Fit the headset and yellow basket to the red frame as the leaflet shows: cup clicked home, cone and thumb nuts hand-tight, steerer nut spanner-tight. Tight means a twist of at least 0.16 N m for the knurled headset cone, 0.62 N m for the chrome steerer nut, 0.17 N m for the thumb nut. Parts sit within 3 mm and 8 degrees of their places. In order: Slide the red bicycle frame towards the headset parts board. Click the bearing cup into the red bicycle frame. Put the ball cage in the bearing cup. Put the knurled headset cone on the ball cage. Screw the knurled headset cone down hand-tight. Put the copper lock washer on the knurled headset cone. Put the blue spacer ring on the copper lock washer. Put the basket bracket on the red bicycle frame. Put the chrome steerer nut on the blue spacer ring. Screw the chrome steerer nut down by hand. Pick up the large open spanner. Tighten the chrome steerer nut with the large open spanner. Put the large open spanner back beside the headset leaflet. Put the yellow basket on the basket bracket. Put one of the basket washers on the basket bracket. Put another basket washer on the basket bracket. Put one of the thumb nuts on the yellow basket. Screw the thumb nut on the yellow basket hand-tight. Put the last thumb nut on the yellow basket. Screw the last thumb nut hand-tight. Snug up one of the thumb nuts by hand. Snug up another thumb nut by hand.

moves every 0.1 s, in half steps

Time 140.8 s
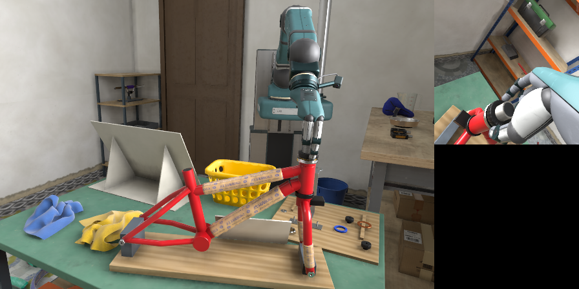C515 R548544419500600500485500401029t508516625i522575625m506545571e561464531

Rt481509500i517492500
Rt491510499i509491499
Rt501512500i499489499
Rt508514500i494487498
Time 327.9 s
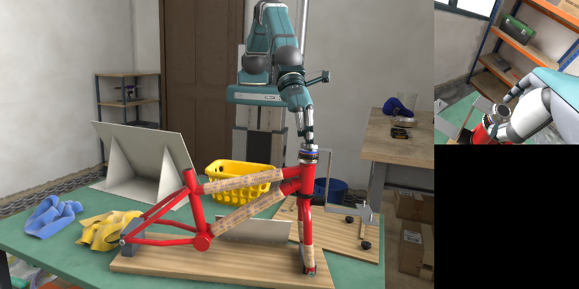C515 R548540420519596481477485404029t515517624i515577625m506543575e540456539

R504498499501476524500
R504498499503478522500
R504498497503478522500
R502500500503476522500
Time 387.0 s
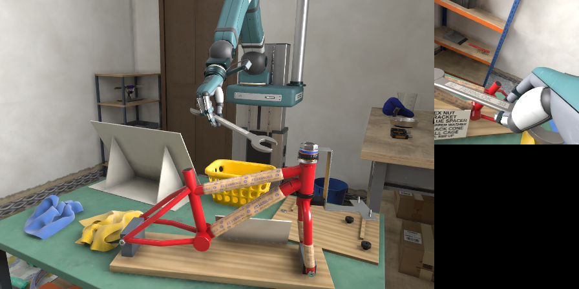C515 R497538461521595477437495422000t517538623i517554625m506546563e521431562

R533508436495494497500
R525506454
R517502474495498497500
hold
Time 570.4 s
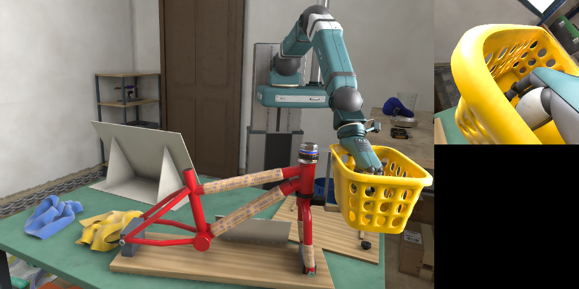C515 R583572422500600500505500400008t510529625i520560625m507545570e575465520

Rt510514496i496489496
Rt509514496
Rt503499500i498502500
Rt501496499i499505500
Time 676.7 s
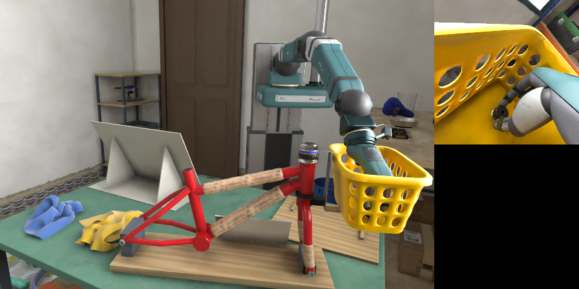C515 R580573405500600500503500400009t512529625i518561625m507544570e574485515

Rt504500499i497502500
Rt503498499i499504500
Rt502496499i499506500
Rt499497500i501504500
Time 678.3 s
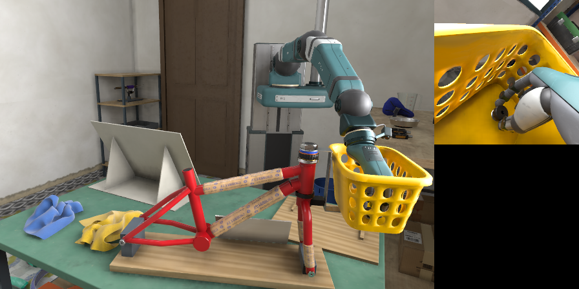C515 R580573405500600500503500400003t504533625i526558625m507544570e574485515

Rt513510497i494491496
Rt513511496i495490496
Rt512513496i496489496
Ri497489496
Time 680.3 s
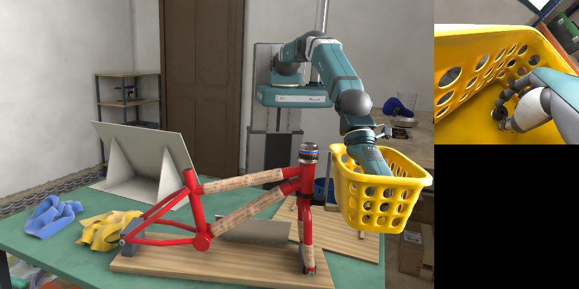C515 R580572405500600500503500400004t503532625i526558625m507544570e574485515

Rt511510498i496491496
hold
hold
Rt501501500i500501500
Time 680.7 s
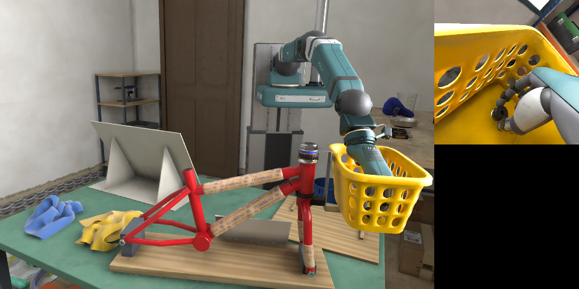C515 R580572405500600500503500400006t505531625i524559625m507544570e574485515

Rt499498500i502503500
Rt498497500i503504500
Rt498498500i503502500
Rt497501500i504500500
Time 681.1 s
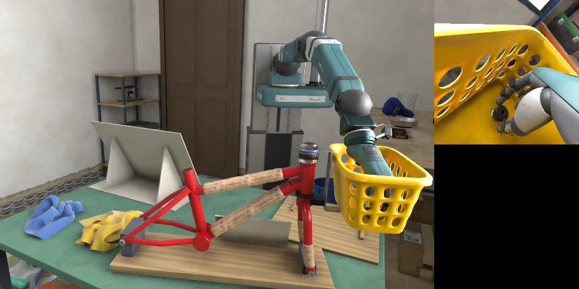C515 R580573405500600500503500400010t503529625i527563625m507544570e574485515

Rt496503500i504498500
Rt496504500i504497500
Rt500505499i501495499
Rt505508499i496492498
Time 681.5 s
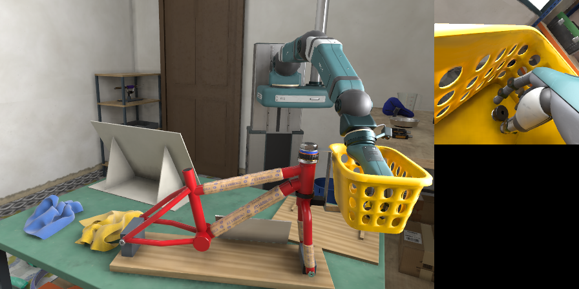C515 R580573405500600500503500400005t499532625i531560625m507544570e574485515

Rt510512499i493488497
Rt510511498i493488496
Rt511507500i495492498
hold
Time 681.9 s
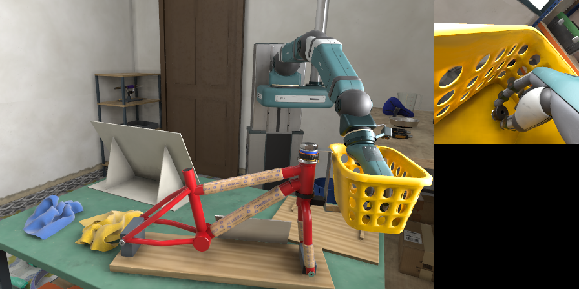C515 R580573405500600500503500400000t502535624i527556625m507544570e574485515

Ri496492497
hold
Ri497492497
hold
Rt509509499
hold
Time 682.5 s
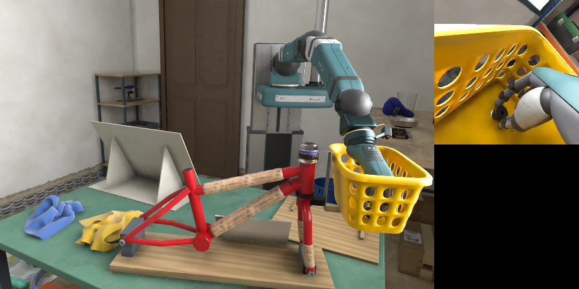C515 R580572405500600500503500400002t504533625i527557625m507544570e574485515

hold
Rt504509498i498493497
Rt499502499i502500499
Rt495498499i504503499
Rt498496500i502505500
Rt503494500i496507500
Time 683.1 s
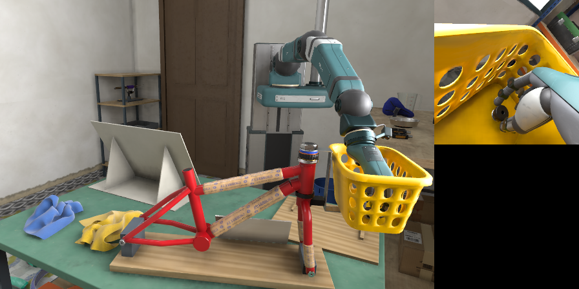C515 R580573405500600500503500400005t500532624i530559624m507544570e574485515

Rt510493500i490508500
Rt513494500i487506500
Rt499501500i501499500
Rt502500500i498501501m500500502
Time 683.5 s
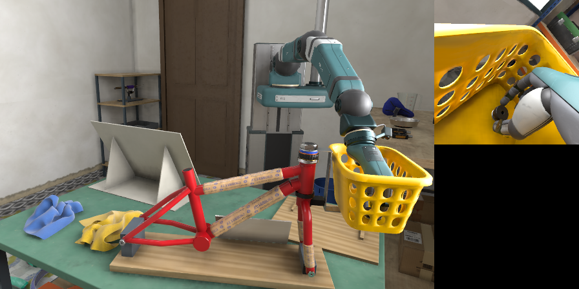C515 R580573405500600500503500400015t511526624i519567625m507544570e574485515

Rt505500500i497502501m500500504
hold
Rt505507500i495498500
Rt502506500i498495500
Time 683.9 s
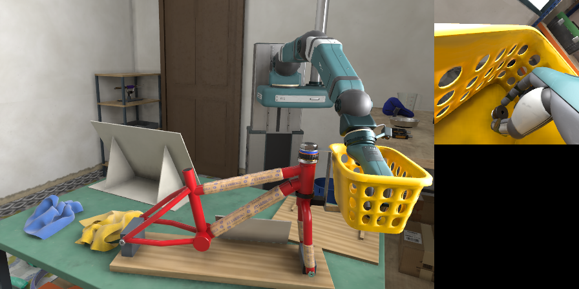C515 R580573405500600500503500400014t515527625i516568626m507544574e574485515

Rt500501500i499494500
Ri500494500
Ri500493499
Rt501508498i501495498
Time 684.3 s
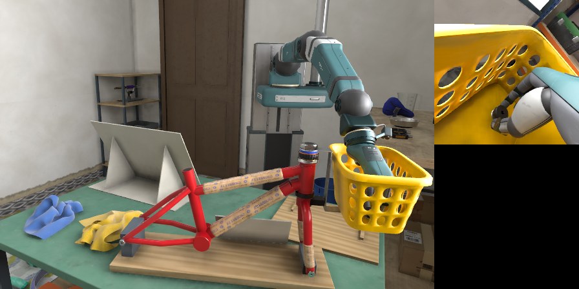C515 R580573405500600500503500400011t515527625i515562626m507544574e574485515

Rt501513497i501493497m500500497
Rt502517496i502489496
Rm500500497
Rm500500497
Rt502514497m500500497
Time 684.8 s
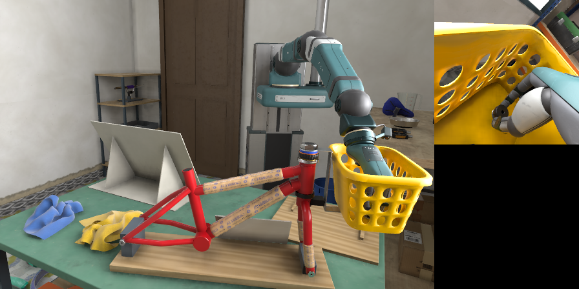C515 R580573405500600500503500400009t515529625i516562625m507544570e574485515

Rm500500497
hold
Rm500500497
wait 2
Rm500500497
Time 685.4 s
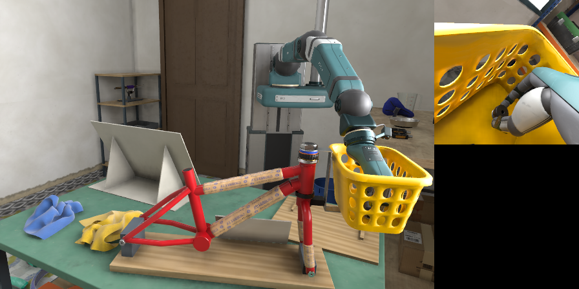C515 R580573405500600500503500400009t515529625i516562625m507544566e574485515

hold
hold
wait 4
Rt501506498i501494498m500500501
Rt500496500i500504500m500500502
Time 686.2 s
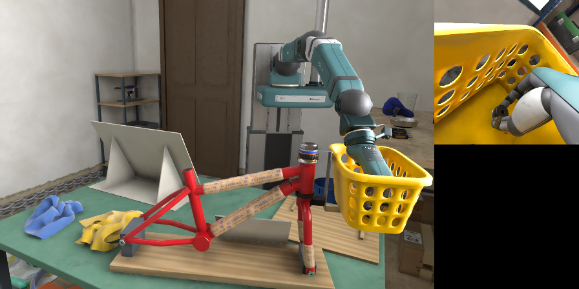C515 R580573405500600500503500400010t515529625i516562625m507544564e574485515

Rt498495500i501505500m500500503
Rt493498500i506503500m500500503
Rt488502500i511498500m500500503
Rt486507500i513494500
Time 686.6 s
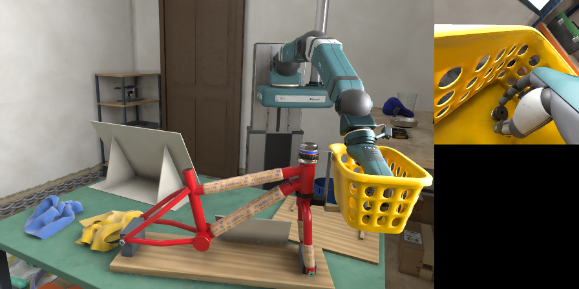C515 R580572405500600500503500400013t506526625i524565625m507544567e574485515

Rt491508500i510493500m500500502
Rt499510500i502491499
Rt507512499i495488497
Rt511513499i493487496m500500501
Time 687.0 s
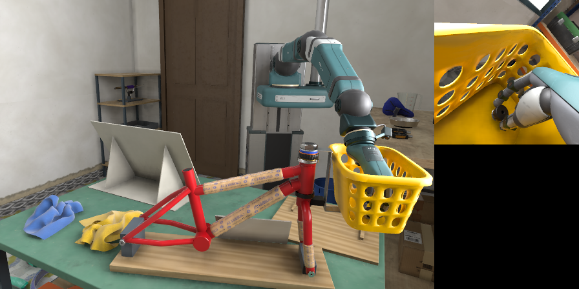C515 R580573405500600500503500400001t501534625i529556625m507544569e574485515

Rt512508499i495491497
Ri495492497
Rt512507499i494492497
Rt512509498i494492496m500500501
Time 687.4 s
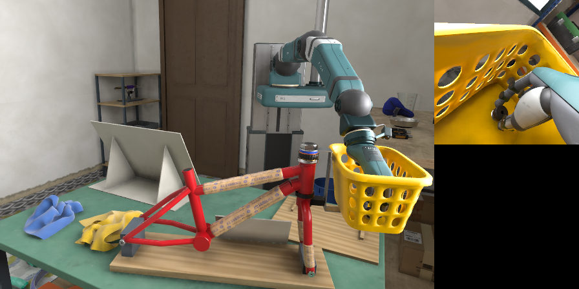C515 R580573405500600500503500400003t504532625i525557625m507544570e574485515

Rt512510497i494491496
Rt512511497i494491496
Rt512512496
Rt511514496i496489496
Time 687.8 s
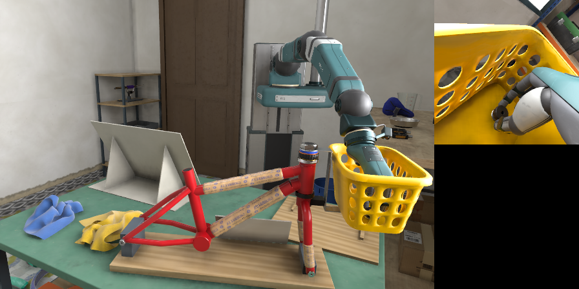C515 R580573405500600500503500400009t510529625i518561626m507544570e574485515

Rt510515496
Rt505500500i498502500
Rt503497500i499505500
R500500500i499505500
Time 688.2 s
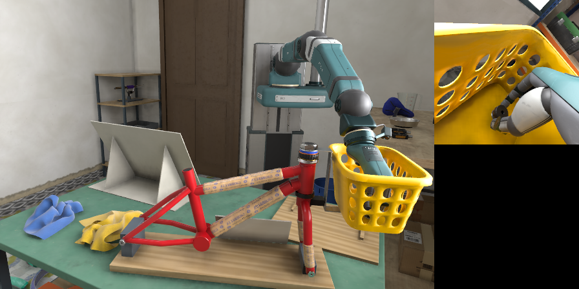C515 R580573405500600500503500400013t515526626i515564626m507544570e574485515

Rt496498500i503503500
Rt490501500i510500500
Rt485505500i514495500
Rt487507499i513493499
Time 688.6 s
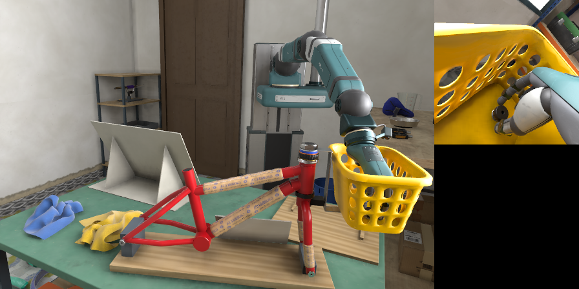C515 R580573405500600500503500400012t504527626i527564626m507544570e574485515

Rt494509499i505492499
Rt504511499i498490498
Rt510513499i493487497
Rt512509500
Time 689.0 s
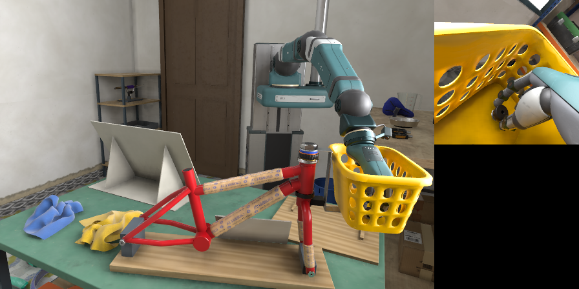C515 R580573405500600500503500400001t502534625i528556625m507544570e574485515

Ri494491497
Rt511508499
Rt511509498i494492496
Rt512510497i494491496
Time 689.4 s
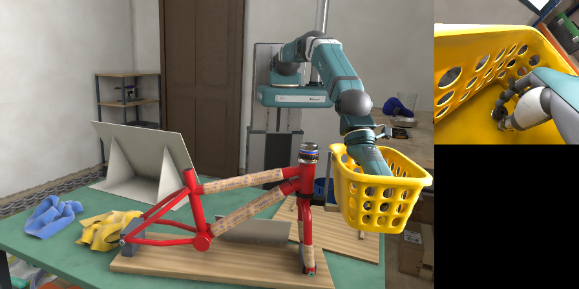C515 R580573405500600500503500400004t504532625i525558626m507544570e574485515

Rt513511497i494491496
Rt513512496i495490495
Rt513513496i496489496
hold
